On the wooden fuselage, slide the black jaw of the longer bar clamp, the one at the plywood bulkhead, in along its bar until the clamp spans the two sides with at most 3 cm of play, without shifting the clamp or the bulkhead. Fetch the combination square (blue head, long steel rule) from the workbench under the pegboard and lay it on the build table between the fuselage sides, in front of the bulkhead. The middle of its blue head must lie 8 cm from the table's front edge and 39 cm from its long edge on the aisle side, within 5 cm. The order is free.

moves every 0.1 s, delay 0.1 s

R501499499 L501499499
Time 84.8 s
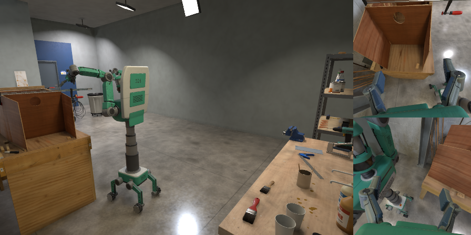C514 R290534868486555417407521529116e375535929 L231534733438566542549491587116e317518774

R502496499 L501496500
R502490499e499492500 L501491500e499492501
R502483500e499484501 L502483499e499483501
R502477500e498479500 L502477499e499479500
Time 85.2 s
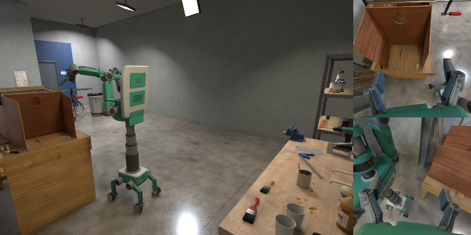C514 R290531868486555417407521529116e375534929 L230532733438566542549491587116e317517773

R501473499e497478497 L502473499e499479499
R501474499e497478497 L501473500e499480499
R501478499e498480500 L501477499e499480500
R501480500e499481501 L501481499e499480501
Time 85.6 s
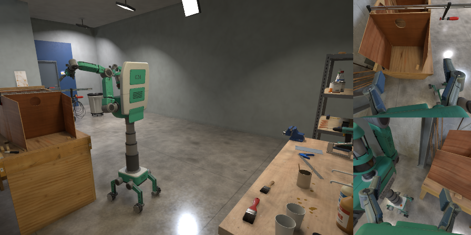C514 R290521868486555417407521529116e375524928 L231521733438566542549491587116e317508773

R502479500e499481501 L502480499e499480501
R502478500e499480500 L502478500e499480501
R502478499e498480500 L502478500e499480501
R501481499e499481501 L501481500e499480501
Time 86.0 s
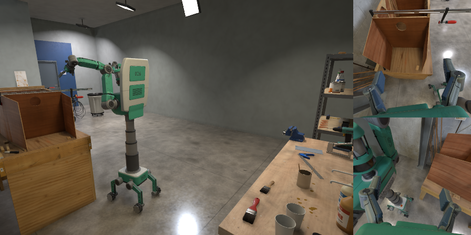C514 R290512868486555417407521529116e375515928 L231512733438566542549491587116e317499773

R501486499e500483503 L501486499e499481502
Le498490502
hold
hold
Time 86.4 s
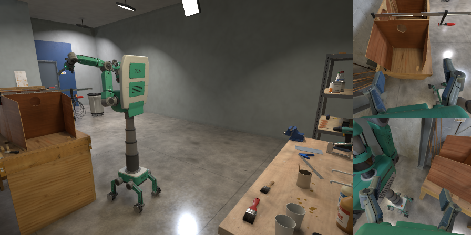C514 R290508868486555417407521529116e375508929 L231508733438566542549491587116e317491774

hold
hold
B500500501
B503501507
B508502519
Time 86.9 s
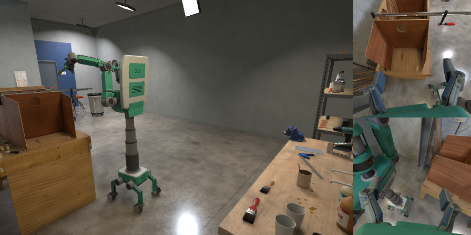C514 R290507868486555417407521529116e375509929 L231508733438566542549491587116e317492774

B514503533
B520505546
L497500498 B524507557
B527508565
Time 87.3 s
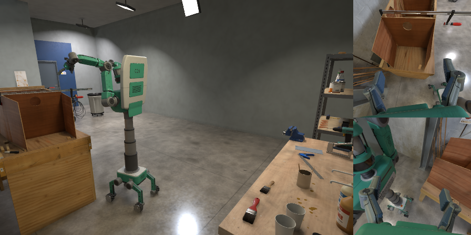C514 R283507865492555417405520522116e358509931 L233507725434566537542491590116e314492771

B529508570
B530509572
B530509572
B529508568
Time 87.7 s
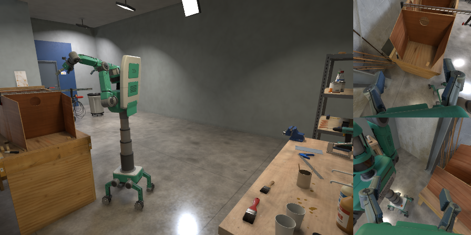C514 R257507847512555417402521500116e319509930 L241508700428566522521491597116e310492764

B526506562
B522505553
B517504541
B512503529
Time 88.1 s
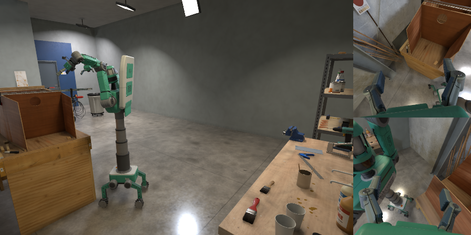C514 R239508828528555421404521481116e285509923 L251508681425566508502491600116e308492758

B506502515
hold
hold
hold
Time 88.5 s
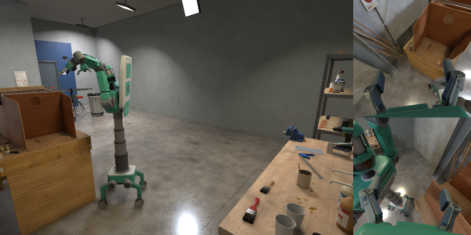C514 R235507822532555423405521476116e276509919 L255508676425566504496490599116e308492756

hold
hold
hold
hold
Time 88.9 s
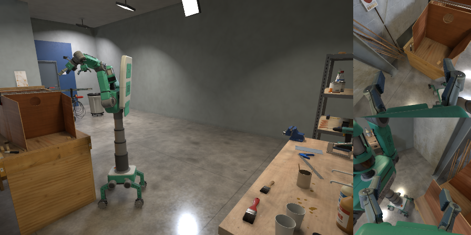C514 R236507823532555422405521476116e276509919 L256508677425566503496491600116e308492756

hold
R492504510501504501496
R480509520502509502489
R472513528503512502500
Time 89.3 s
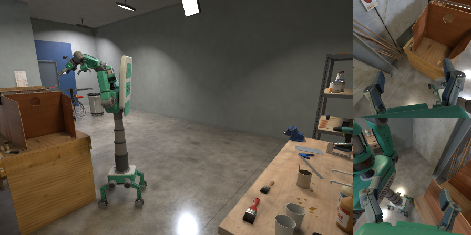C514 R234508824529555422405520478116e277509920 L256508676425566504497491600116e308492756

R469515533504514502482
R467517535504515503500
R466517535504515503492
R466517535504515503500e503507513
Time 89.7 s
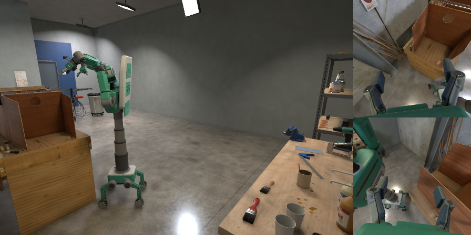C514 R222514836514559421402519496098e280511927 L255508677425566504497491600116e308492756

R465517535504516503493e502507511
R465517535504516503500e502505509
R465516534505516503493e501504506
R466516534505515503500
